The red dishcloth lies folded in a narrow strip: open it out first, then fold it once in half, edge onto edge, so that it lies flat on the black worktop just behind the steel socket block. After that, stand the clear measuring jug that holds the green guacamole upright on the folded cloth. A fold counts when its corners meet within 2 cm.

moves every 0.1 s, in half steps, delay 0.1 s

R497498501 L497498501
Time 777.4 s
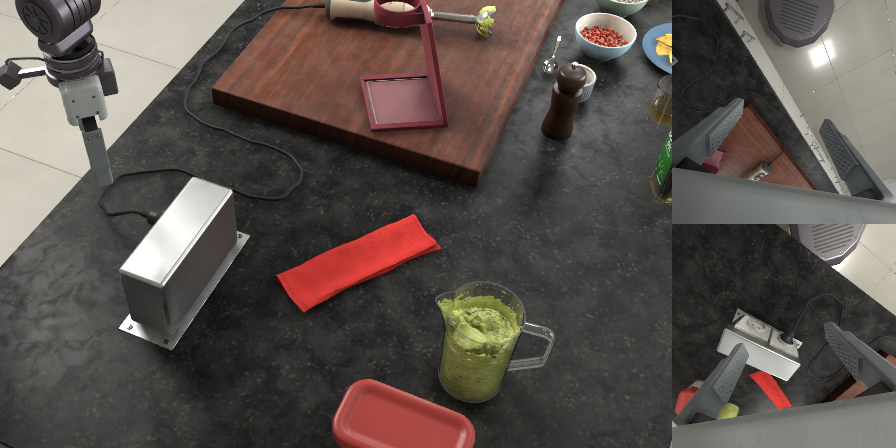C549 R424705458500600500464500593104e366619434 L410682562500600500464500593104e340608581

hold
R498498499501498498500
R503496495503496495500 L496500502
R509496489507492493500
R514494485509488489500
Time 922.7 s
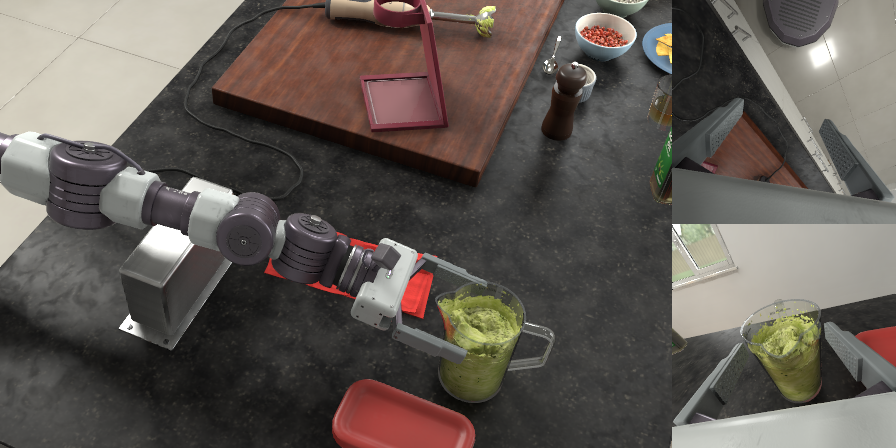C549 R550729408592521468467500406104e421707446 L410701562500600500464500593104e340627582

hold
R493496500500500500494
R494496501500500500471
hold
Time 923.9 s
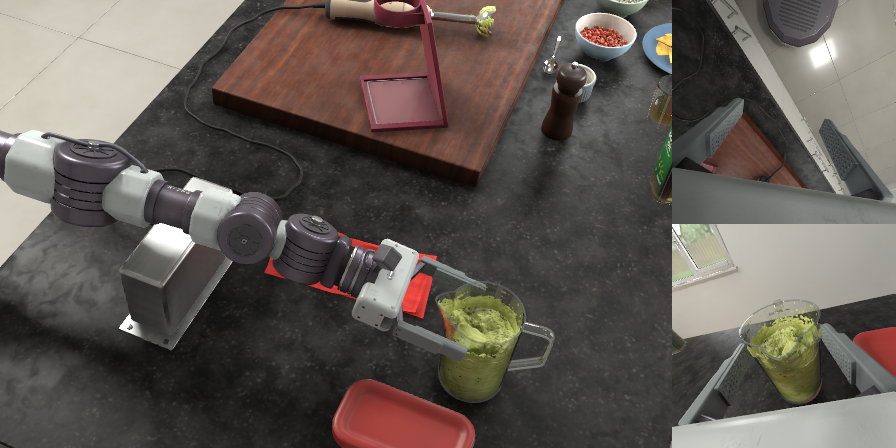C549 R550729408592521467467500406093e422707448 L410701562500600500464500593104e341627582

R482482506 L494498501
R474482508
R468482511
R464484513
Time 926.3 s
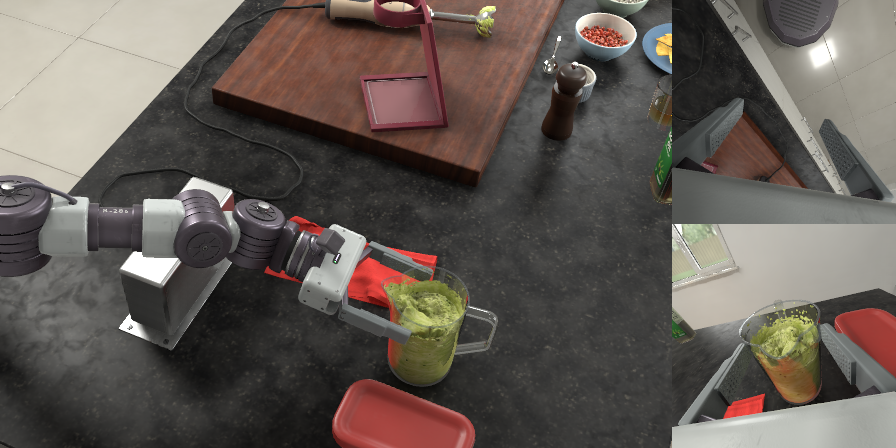C549 R533729414592521467467500406093e404699421 L410701562500600500464500593104e340627582

hold
hold
hold
hold
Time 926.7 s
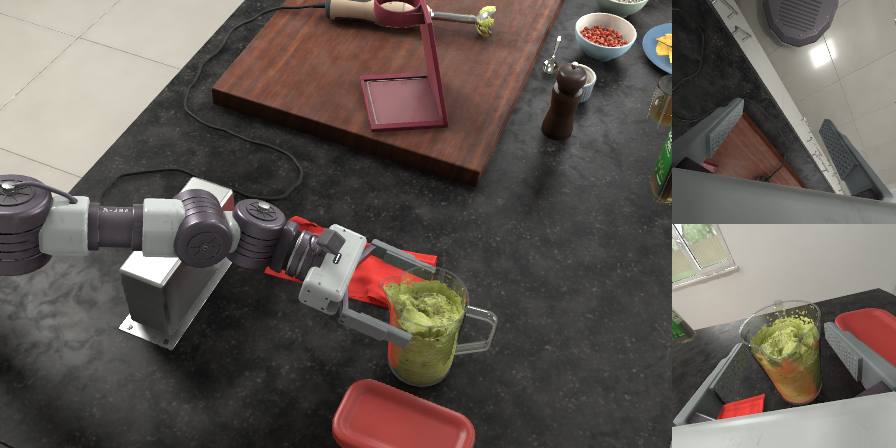C549 R533729414592521467467500406104e405699422 L410701562500600500464500593104e341627582

R499498502501500503500
R503500499504500509500
R508502498507500516500
R510506495508500521500
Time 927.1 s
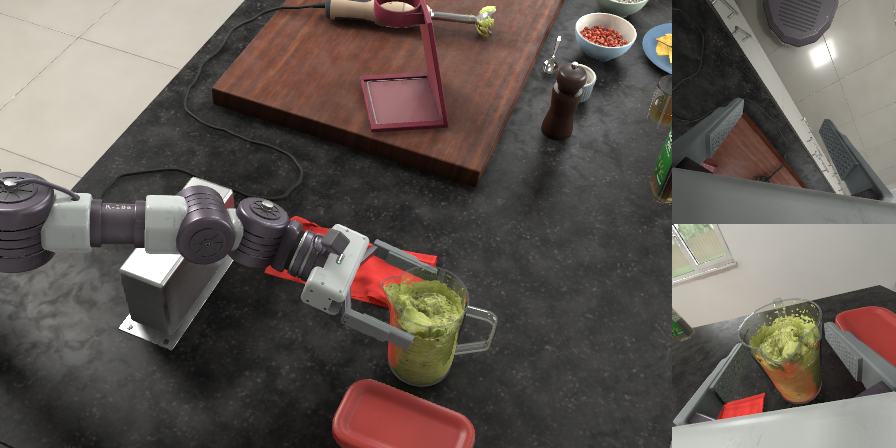C549 R534729414591525468467500406104e405699423 L410701562500600500464500593104e341627582

R512506496507500523500
R512506496507500523500
R508504498506500520500
R506504499506500518500
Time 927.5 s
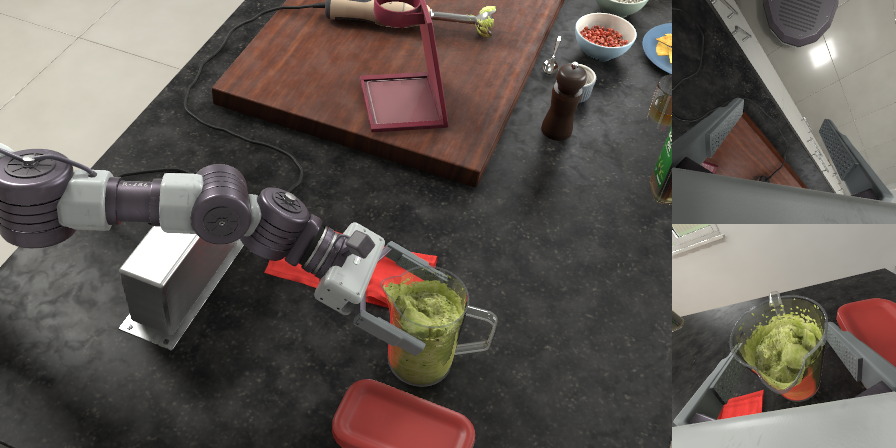C549 R537731412586541470467500406104e411696430 L410701562500600500464500593104e341627582

R502500501504500509500
R497498501502500504500
hold
hold
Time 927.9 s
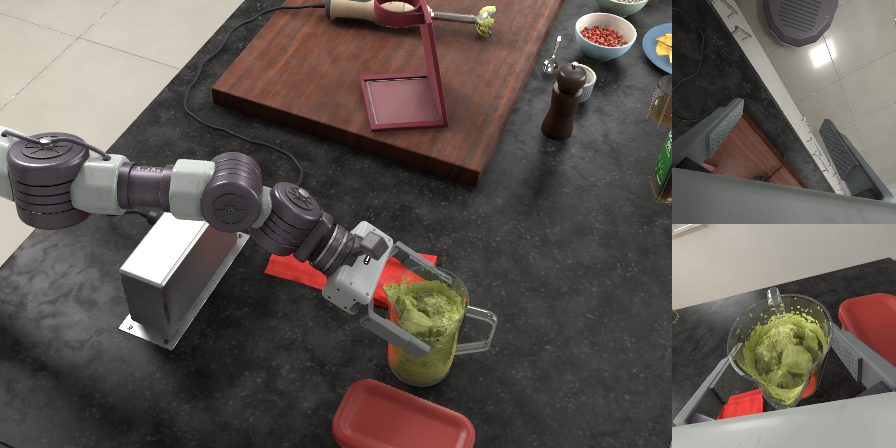C549 R538732412583547471467500405104e415695436 L410701562500600500464500593104e340627582

hold
hold
hold
R495496504
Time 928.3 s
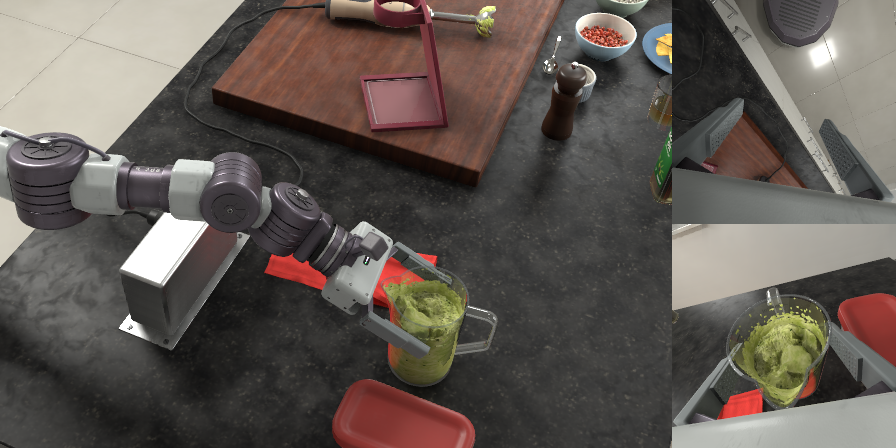C549 R538732412584547471467500406104e415695436 L410701562500600500464500593104e340627582

hold
hold
hold
R496496502500500500471
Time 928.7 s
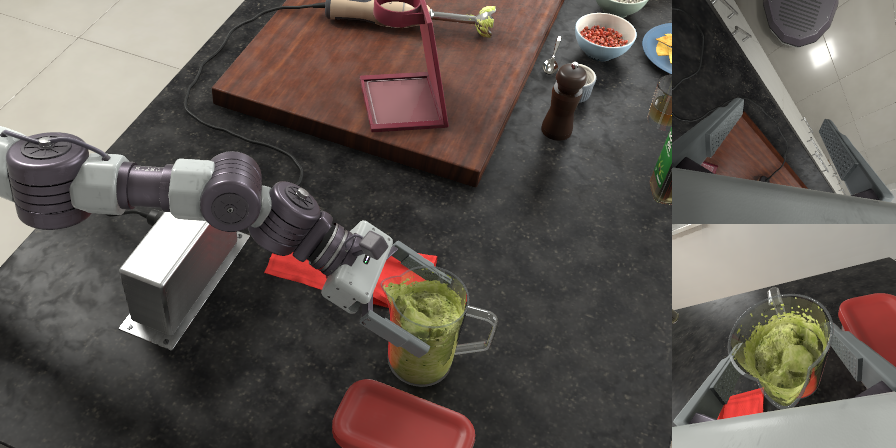C549 R538732412584547471467500405104e415694436 L410701562500600500464500593104e340627582

hold
hold
hold
hold
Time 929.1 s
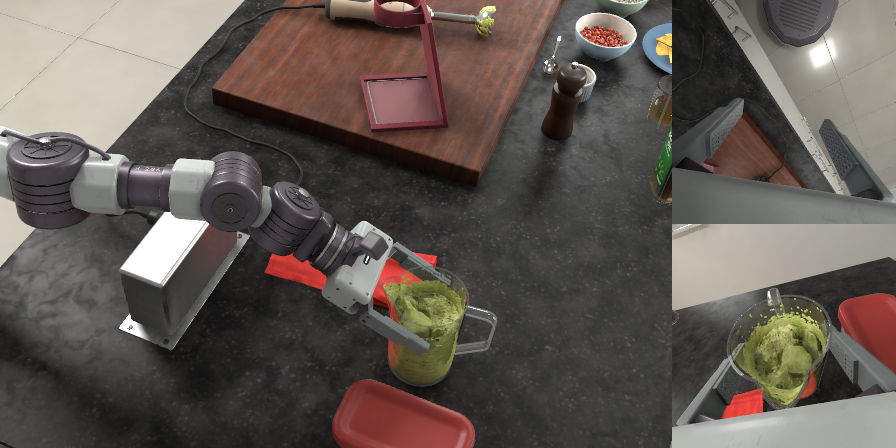C549 R538732412583547471467501406097e415694436 L410701562500600500464500593104e341627582

hold
R495494504
R495490504
R495480504
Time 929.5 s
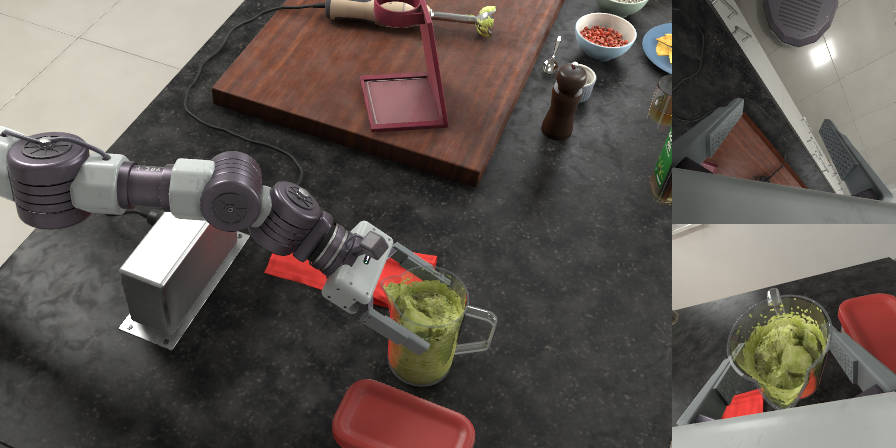C549 R538732412583547471467500406097e415694436 L410701562500600500464500593104e341627582

R493470503
R492458505
R490452508499502497500
R485450517
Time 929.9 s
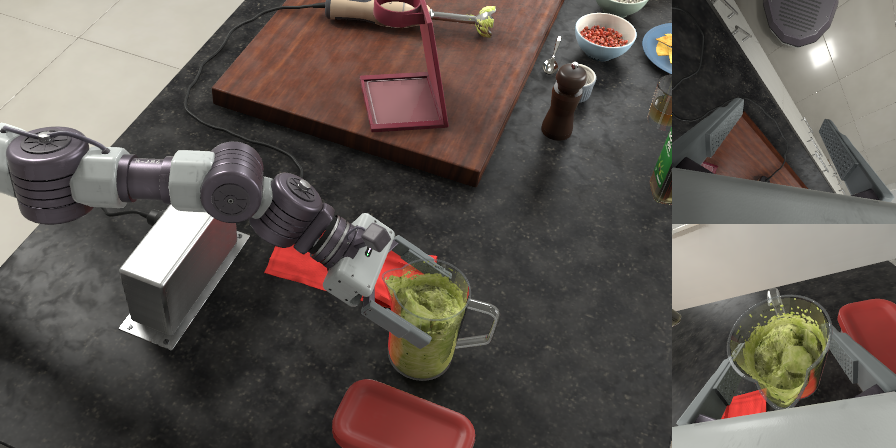C549 R538728413583548471467500405097e415692437 L410701562500600500464500593104e340627582

R479456527499502497500
R471466539499504497500
R467478550499506497500
R461486563501506498500
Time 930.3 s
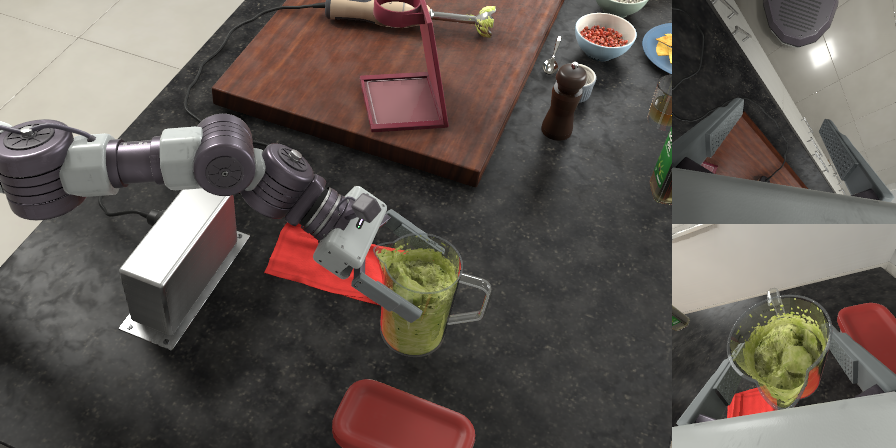C549 R534721418583547469465500406097e413688435 L410701562500600500464500593104e340627582

R458492573501506498500
R453492579501506498500
R450494582498508499500
R451494580498508499500
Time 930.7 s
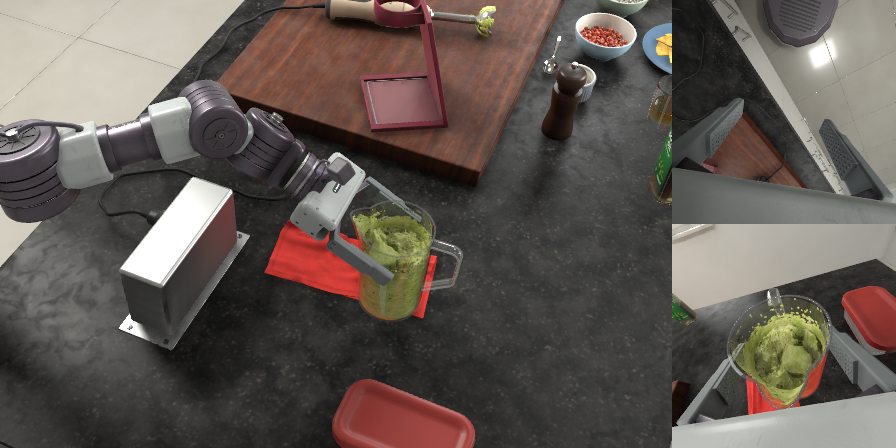C549 R526720433581547465461500408097e410686432 L410701562500600500464500593104e340627582

R453496579501508498500
R459498571501506498500
R463502560
R470508545498504499500
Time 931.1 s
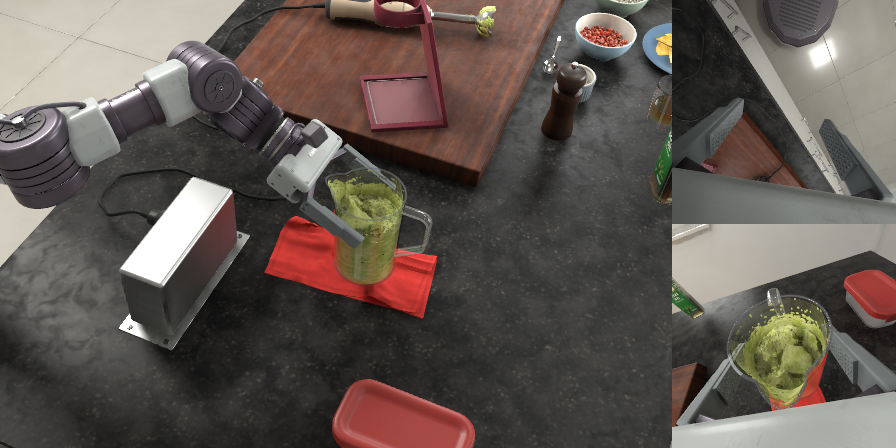C549 R518721447579547461456500410097e413685436 L410701562500600500464500593104e340627582

R478512531e515496526
R485514521
R489512510500502500500
R492508505
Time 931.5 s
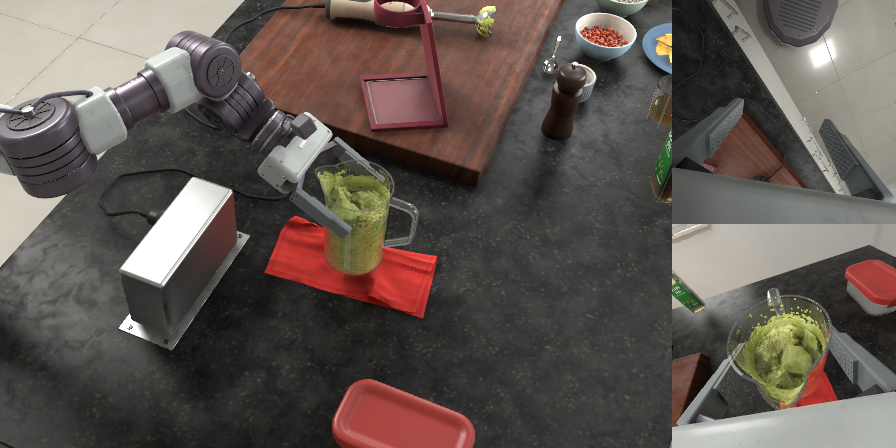C549 R515724453579547460455500411097e414684440 L410701562500600500464500593104e340627582

R493500503
R495494504499500497500
hold
R494492501
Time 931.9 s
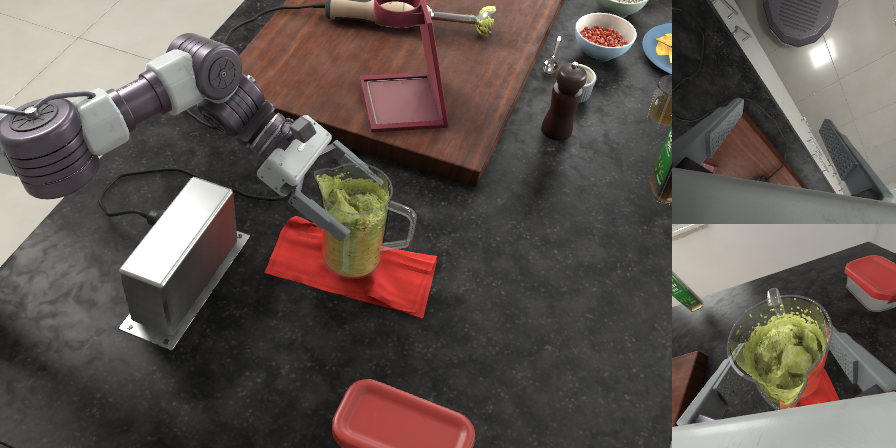C549 R515726453578547460454500411097e415685440 L410701562500600500464500593104e340627582

R494492501
R494496501
R496502502
R496506502
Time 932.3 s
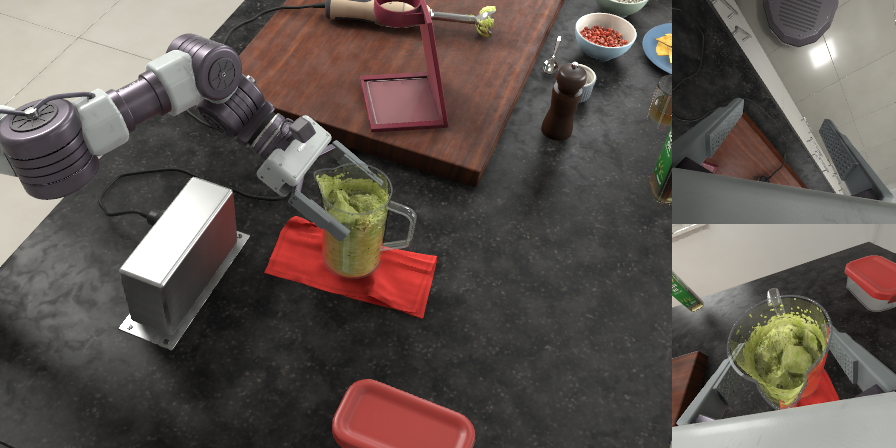C549 R515726453578547460454500411097e415685440 L410701562500600500464500593104e340627582

R494506501
R494504501
R494504501
R494502501
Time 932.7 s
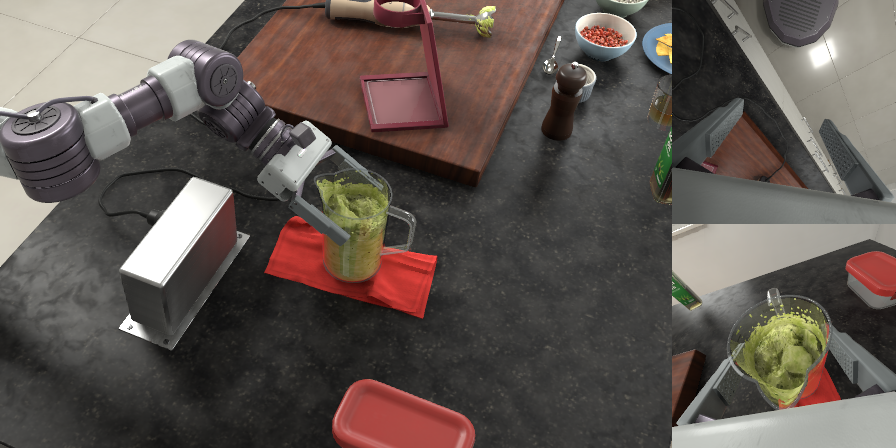C549 R515728453578547460454500411097e415686440 L410701562500600500464500593104e340627582

R494502501
hold
R495498504
R495496504
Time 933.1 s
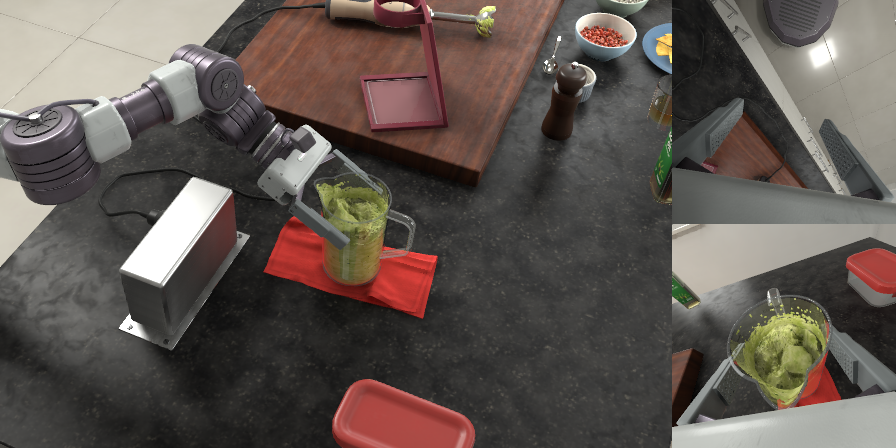C549 R515730453578547460454500411097e415687440 L410701562500600500464500593104e340627582

R495496504
R494496501
R494496501
R494496501
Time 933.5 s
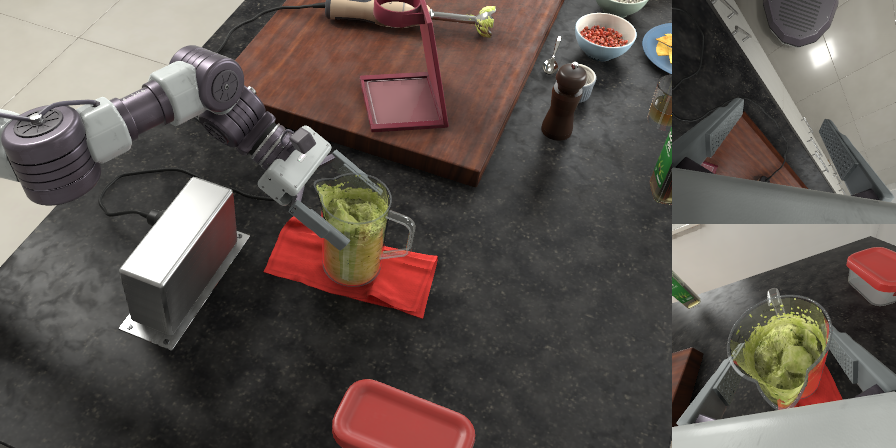C549 R515731453578547460454500411097e415687440 L410701562500600500464500593104e340627582

hold
R494496501
hold
R494496501
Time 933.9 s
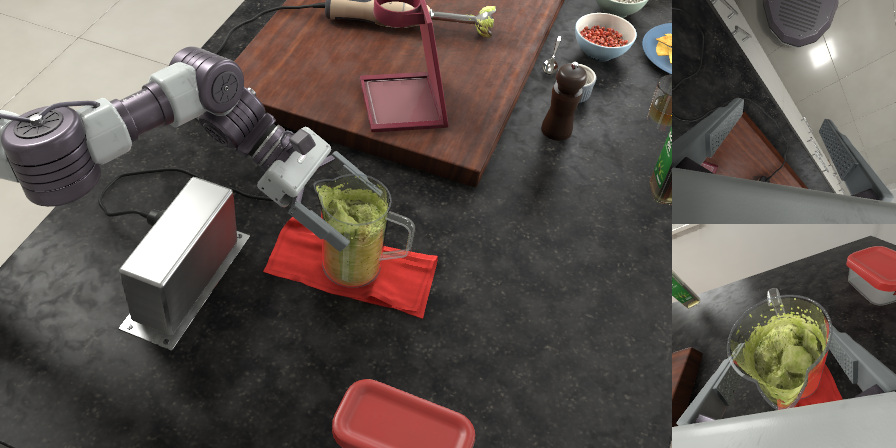C549 R515731453578547460454500411097e415687440 L410701562500600500464500593104e340627582

R496496502
hold
R496498502
hold
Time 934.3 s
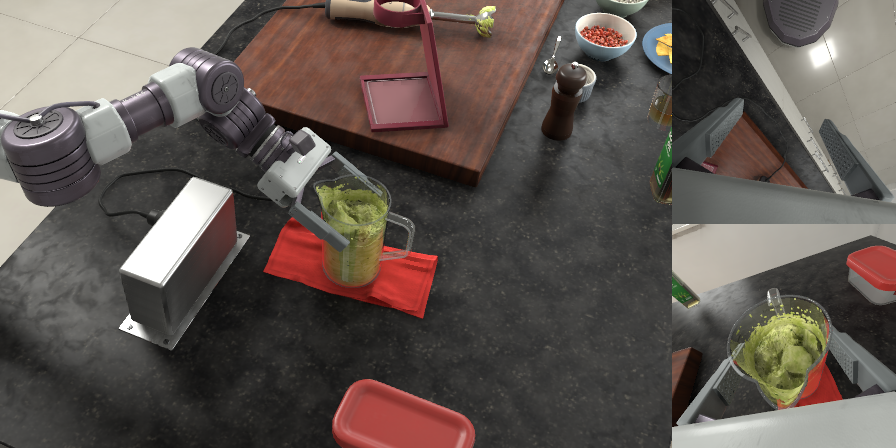C549 R515731453578547460454500411097e415687440 L410701562500600500464500593104e340627582

R496494502
hold
hold
R494494501
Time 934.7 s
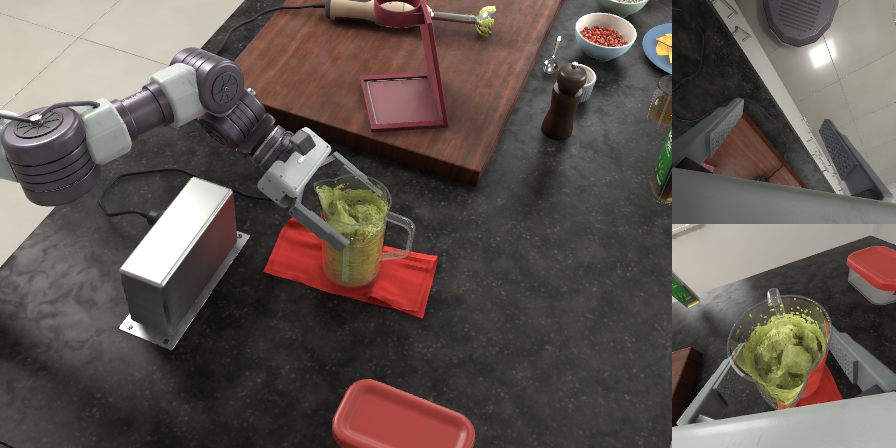C549 R515731453578547460454500411097e415687440 L410701562500600500464500593104e341627582

hold
hold
hold
hold
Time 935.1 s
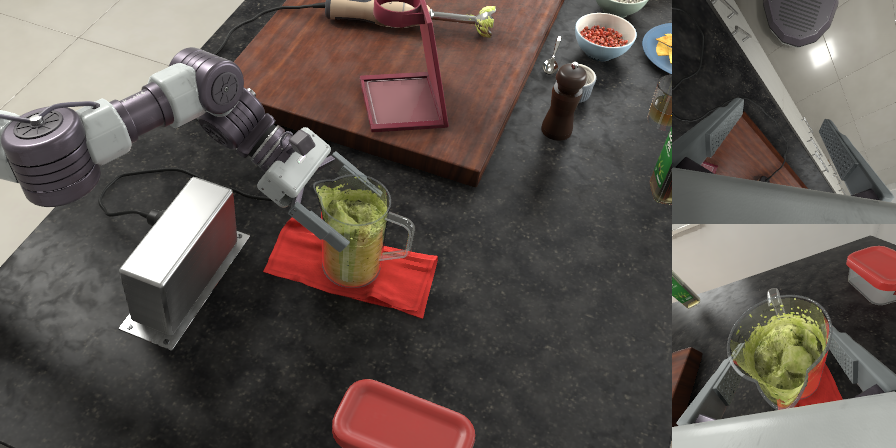C549 R515731453578547460454500411097e415687440 L410701562500600500464500593104e340627582

R496498502500500500514
hold
hold
R497500501
